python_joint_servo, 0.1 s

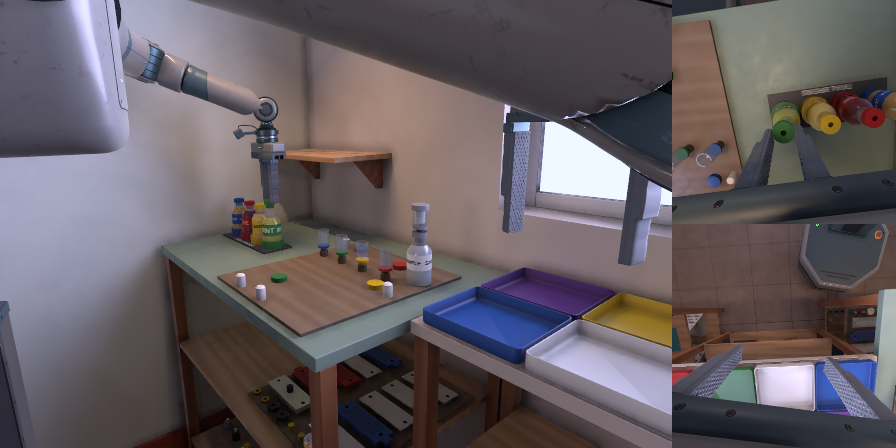R joints 54 51 -46 114 -106 111 -128, 541 -324 252, 0 0 -100, 0 100 0, 128. L joints 97 79 -119 93 90 -67 26, 494 616 161, 0 0 -100, -21 98 0, 33. Torso joints 838. Base. Camera 133 -619 374, 41 88 -23, 90 -43 -3
right.servo_j([0.937, 0.884, -0.809, 1.993, -1.843, 1.937, -2.234])
right.gripper.move(0.128)
left.servo_j([1.688, 1.381, -2.077, 1.623, 1.568, -1.175, 0.452])
left.gripper.move(0.033)
torso.move(0.838)
base.move(0.000, 0.000, 0.000)

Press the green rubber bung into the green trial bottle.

left.servo_j([1.687, 1.380, -2.077, 1.621, 1.569, -1.174, 0.451])
left.gripper.move(0.028)
